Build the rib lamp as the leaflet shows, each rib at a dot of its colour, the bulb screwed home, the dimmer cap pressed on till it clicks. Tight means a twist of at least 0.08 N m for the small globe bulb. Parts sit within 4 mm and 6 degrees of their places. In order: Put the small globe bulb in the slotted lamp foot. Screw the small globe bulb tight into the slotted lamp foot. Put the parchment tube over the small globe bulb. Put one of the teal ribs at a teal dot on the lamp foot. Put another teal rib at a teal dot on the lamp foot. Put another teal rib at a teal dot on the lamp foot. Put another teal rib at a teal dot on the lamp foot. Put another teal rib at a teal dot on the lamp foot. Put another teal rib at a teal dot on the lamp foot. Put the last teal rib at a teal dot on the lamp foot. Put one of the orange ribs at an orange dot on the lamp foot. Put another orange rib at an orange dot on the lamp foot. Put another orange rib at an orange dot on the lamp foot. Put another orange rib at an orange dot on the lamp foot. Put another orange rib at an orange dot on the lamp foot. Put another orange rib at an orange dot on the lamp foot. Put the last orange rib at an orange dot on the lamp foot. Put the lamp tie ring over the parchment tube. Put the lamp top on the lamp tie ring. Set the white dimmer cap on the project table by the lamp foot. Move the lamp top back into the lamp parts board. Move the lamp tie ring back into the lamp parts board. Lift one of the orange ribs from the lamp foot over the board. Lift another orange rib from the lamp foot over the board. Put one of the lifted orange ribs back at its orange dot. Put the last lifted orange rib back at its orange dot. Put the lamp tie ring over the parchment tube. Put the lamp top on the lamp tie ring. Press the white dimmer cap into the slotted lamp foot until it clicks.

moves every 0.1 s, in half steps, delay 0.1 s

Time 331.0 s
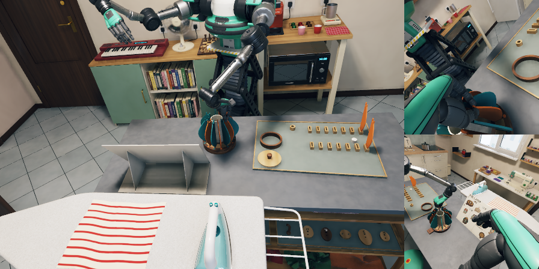C539 R401605577541591511529499404096t515488623i521606624m504606625r487607622l472604602e413611648 L504699517502600503451504413000t515462624i516442625m507455566r491459559l479460554e543619546

hold
Lt500502500i500500501
Lm499500502r500500502l500500502
hold
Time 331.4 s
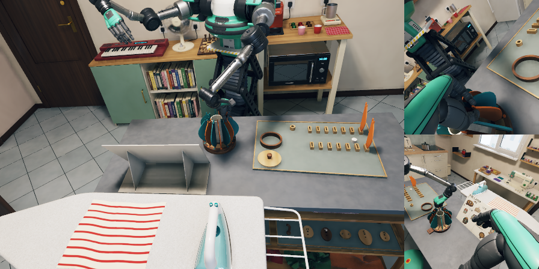C539 R401605577541591511529499404096t515488623i521606624m504606625r487607622l472604602e413611648 L504699517502600503451504413002t515465624i516441626m506455569r491459562l478460557e543619546

Lm500500502r499500502l500500502
L500496500m500500502r499500502l500500502
L504474498m500500502
L514452494500494500500m500500502r500500502
L538448489500472500500m500500502l501501501e556462479
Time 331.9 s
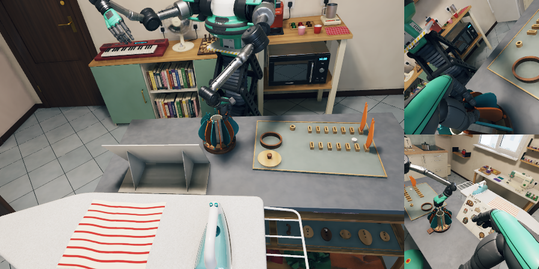C539 R401605577541591511529499404096t515488623i521606624m504606625r487607622l472604602e413611648 L505696517502600503451504413002t515465624i516441626m506456571r490459564l478460559e544618546

L562460487500448500500e589464479
L583474485500428500500r500501501e614474482
L593482483501418501500m500501501e633482494
L596486483501412501500e640488506
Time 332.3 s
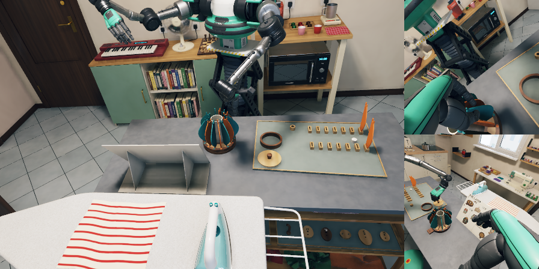C539 R401605577541591511529499404096t515488623i521606624m504606625r487607622l472604602e413611648 L520688514501600503496503400002t515465624i516441626m506456573r490460566l479461560e568610542

L596486483501412501500m500501501e641490520
L596488483500412500500e635494532
L594490485500414500500e628494545
L594492485500414500500e620498554
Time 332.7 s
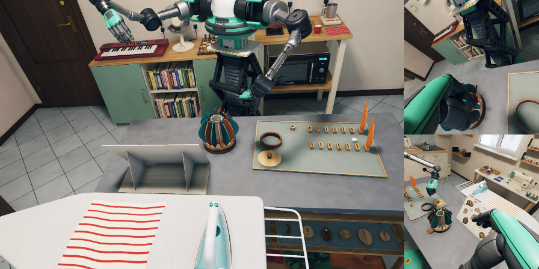C539 R401605577541591511529499404096t515488623i521606624m504606625r487607622l472604602e413611647 L540686510499600503555503417001t515465624i516441626m506457574r490460566l479461560e595608548

L593494483499414501500t501502500i500498500e615506568
L593500483500414500500t500502500e605512575
L594498482500414500500e594514581
L594500482500414500500t500501500e584516586
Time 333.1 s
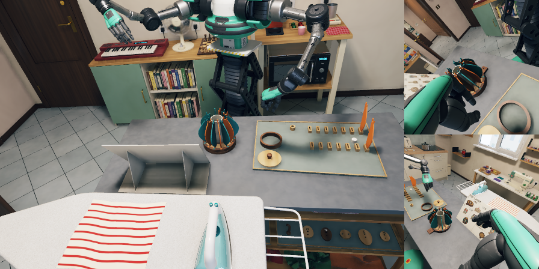C539 R401605577541591511529499404096t515488623i521606624m504606625r487607622l472604602e413611648 L560685506498600502593503464004t515467624i516440626m506457574r490460566l479461560e617610563

L591500482499414499500e573520589
L591500482499414499500
L591500482500414500500
L593502483500414500500
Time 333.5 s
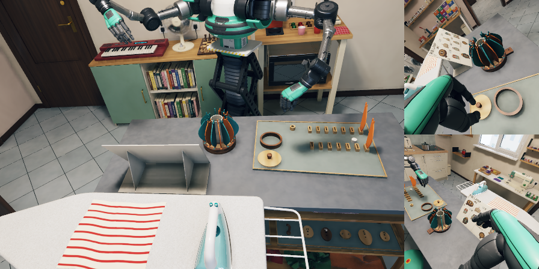C539 R401605577541591511529499404096t515488623i521606624m504606625r487607622l472604602e413611648 L577685503498600500598502517004t515468624i516439626m506457574r490460566l479461560e628613577

L591500482499414499500
L593500481500414497500
L593500481501412499500e518482550
L593502481500412500500
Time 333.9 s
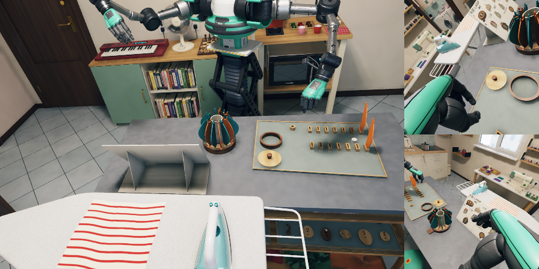C539 R401605577541591511529499404096t515488623i521606624m504606625r487607622l472604602e413611648 L599685499499600499564501577005t515468624i516439626m506457574r490460566l479461560e635611593

L593504481500414500500
L593506481501414499500
L593506481501414499500e499472499
L593506481500414497500e498492496
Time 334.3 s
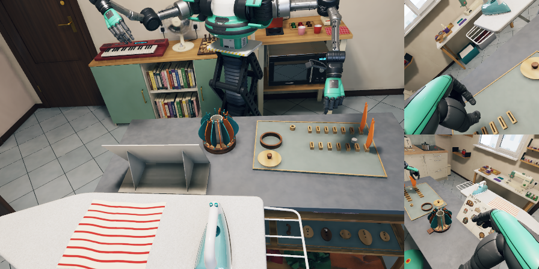C539 R401605577541591511529499404096t515488623i521606624m504606625r487607622l472604602e413611648 L616686496499600499516501599005t515468624i516439626m506457574r490460566l479461560e636605596

L594508479500412497500e497508489
L596508478501412499500
L597512479503412497500
L597512479503412497500
